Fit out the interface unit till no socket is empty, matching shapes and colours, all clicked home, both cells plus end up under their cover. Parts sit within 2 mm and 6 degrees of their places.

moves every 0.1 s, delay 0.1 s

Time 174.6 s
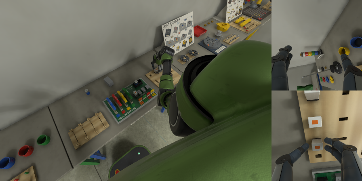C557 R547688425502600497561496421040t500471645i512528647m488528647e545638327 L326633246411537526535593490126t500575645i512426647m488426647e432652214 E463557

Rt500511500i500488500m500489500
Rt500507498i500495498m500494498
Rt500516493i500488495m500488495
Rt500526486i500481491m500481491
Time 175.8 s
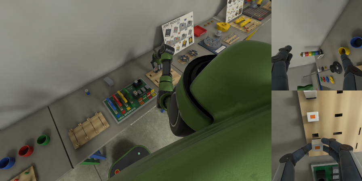C557 R544682421502600497561497421021t500482644i512520646m488520646e544641323 L326633245411537526535593490126t500575645i512426647m488426647e432652214 E463557

R462490443498500499500
R461492442
R460493442498500499500
R460493442
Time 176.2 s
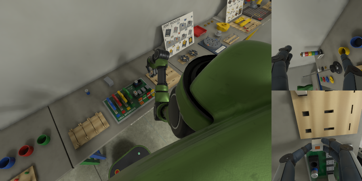C557 R532678404504600497561495421021t500482644i512520646m488520646e540648309 L326633246411537526535593490126t500575645i512426647m488426647e432652214 E463557

R460494442498500499500
R462495442
R465498446
R469502452
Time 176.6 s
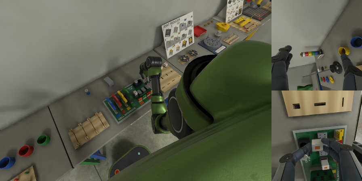C557 R519676385505600495561493421021t500482644i512520646m488520646e537652295 L326633246411537526535593490126t500575645i512426647m488426647e432652214 E463557

R477509465
R485514476499500500500
R493514487
R498510494
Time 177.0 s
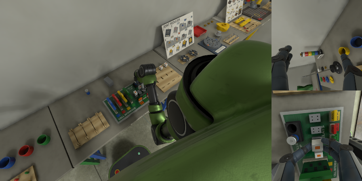C557 R510678373505600495561493421021t500482644i512520646m488520646e537654284 L326633246411537526535593490126t500575645i512426647m488426647e432652214 E463557

hold
hold
hold
hold
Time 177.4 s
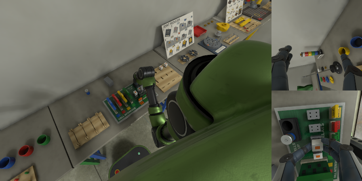C557 R510681371505600494561492421021t500482644i512520646m488520646e537654282 L326633246411537526535593490126t500575645i512426647m488426647e432652214 E463557

R500502500499498501500
R500504500499497501500
R500507501499497501500
R501510500t500523489m500477490
R501512500
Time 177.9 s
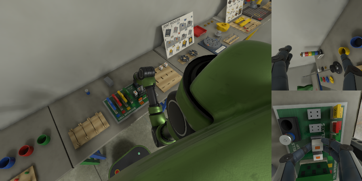C557 R510682372505600493563492423021t500482644i512520646m488520646e537654282 L326633246411537526535593490126t500575645i512426647m488426647e432652214 E463557

R501515499
hold
hold
R501504499
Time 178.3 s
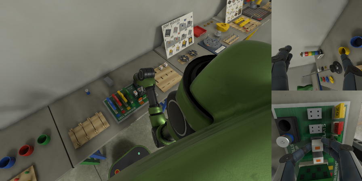C557 R510685372504600494563492423021t500482643i512520646m488520646e537654283 L326633246411537526535593490126t500575645i512426647m488426647e432652215 E463557

R500500499t500522491i500478491
R500499499
hold
hold
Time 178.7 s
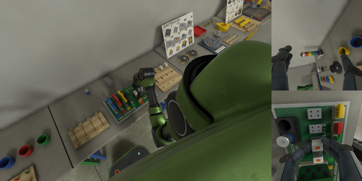C557 R510684372504600493563492423021t500482644i512520646m488520646e537654282 L326633246411537526535593490126t500575645i512426647m488426647e432652214 E463557

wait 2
Rt500517493i500483493m500483493
Rt500506498i500494498m500494498
Rt500499500i500501500m500501500
Rt500498500i500502500m500502500
Rt500497500i500503500m500503500
R501498500t500496500i500503500m500503500
R501489500t500494501i500505500m500505500
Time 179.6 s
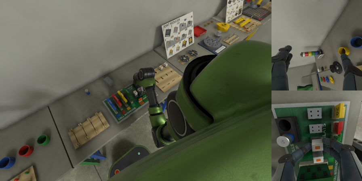C557 R509684372504600493563492423027t500479644i512523646m488523646e537654282 L326633246411537526535593490126t500575645i512426647m488426647e432652214 E463557

R503478502t500495501
R510472512t500496501
R520473524t500497501
R531483538
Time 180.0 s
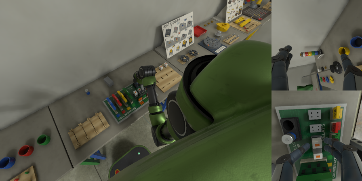C557 R510679372504600493563492423038t500473645i512528646m488527646e537654284 L326633246411537526535593490126t500575645i512426647m488426647e432652214 E463557

R538493546501501500500
R542499551
R542501552
R542502552502501501500
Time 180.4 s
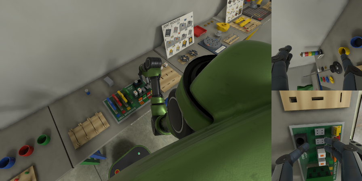C557 R521675386504600493563492422040t500471645i512528646m488527646e537652296 L326633246411537526535593490126t500575645i512426647m488426647e432652214 E463557

R543503552
R543503552
R543502552502501500500
R543502552
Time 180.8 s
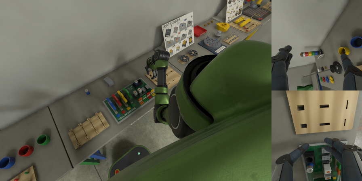C557 R534677403503600494562494422040t500471645i512528646m488527646e540647310 L326633246411537526535593490126t500575645i512426647m488426647e432652214 E463557

R543502551502501500500
R542503551
R541504550
R536510545502501500500
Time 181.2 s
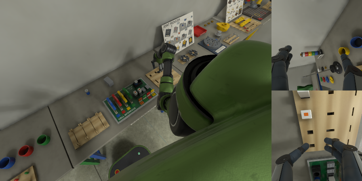C557 R548678420503600495561495421040t500471645i512528646m488527646e546640325 L326633246411537526535593490126t500575645i512426647m488426647e432652214 E463557

R530516537
R519522523
R510524511
R503520502
